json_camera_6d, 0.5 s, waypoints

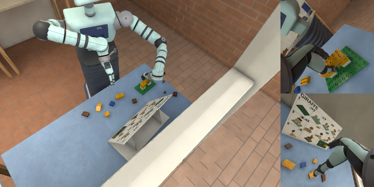R -181 -96 1097, -6 55 83, 36 79 -50, 81, tips 13 -10 103, 18 89 104, 3 89 105. L 45 -97 1376, -6 54 84, 71 61 -35, 25, tips 13 -19 104, 16 -57 105, 4 -57 105. Camera 1156, 6 -55 -83
{"right": {"position": [-0.181, -0.096, 1.097], "rotation": [0.931, -0.271, 0.244, 0.360, 0.787, -0.501], "gripper": 0.081, "thumb": [0.013, -0.010, 0.103], "index": [0.018, 0.089, 0.104], "middle": [0.003, 0.089, 0.105]}, "left": {"position": [0.045, -0.097, 1.376], "rotation": [0.704, -0.572, 0.421, 0.708, 0.614, -0.348], "gripper": 0.025, "thumb": [0.013, -0.019, 0.104], "index": [0.016, -0.057, 0.105], "middle": [0.004, -0.057, 0.105]}}

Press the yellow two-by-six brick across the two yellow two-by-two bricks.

{"right": {"position": [-0.180, -0.096, 1.097], "rotation": [0.931, -0.270, 0.245, 0.360, 0.787, -0.501], "gripper": 0.081, "thumb": [0.013, -0.010, 0.103], "index": [0.018, 0.089, 0.104], "middle": [0.003, 0.089, 0.105]}, "left": {"position": [0.044, -0.091, 1.386], "rotation": [0.706, -0.571, 0.419, 0.706, 0.617, -0.348], "gripper": 0.011, "thumb": [0.016, -0.049, 0.093], "index": [0.017, -0.038, 0.098], "middle": [0.004, -0.048, 0.102]}}
